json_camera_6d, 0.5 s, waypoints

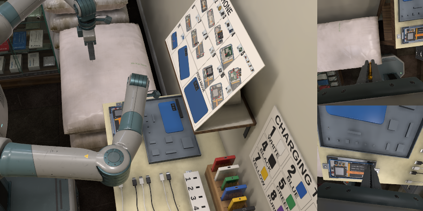R -120 106 1420, -18 71 68, 22 70 -68, 2. L -293 -220 1524, -5 62 79, 22 77 -59, 10. Base. Camera 1219, 5 -62 -79
{"right": {"position": [-0.120, 0.106, 1.420], "rotation": [0.959, -0.030, 0.280, 0.220, 0.703, -0.676], "gripper": 0.002}, "left": {"position": [-0.293, -0.220, 1.524], "rotation": [0.975, -0.141, 0.172, 0.217, 0.774, -0.594], "gripper": 0.010}, "base": [0.000, 0.000, 0.000]}

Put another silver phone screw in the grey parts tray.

{"right": {"position": [-0.119, 0.101, 1.414], "rotation": [0.960, -0.033, 0.278, 0.220, 0.704, -0.675], "gripper": 0.006}, "left": {"position": [-0.293, -0.220, 1.524], "rotation": [0.975, -0.142, 0.171, 0.217, 0.774, -0.595], "gripper": 0.000}, "base": [0.000, 0.000, 0.000]}
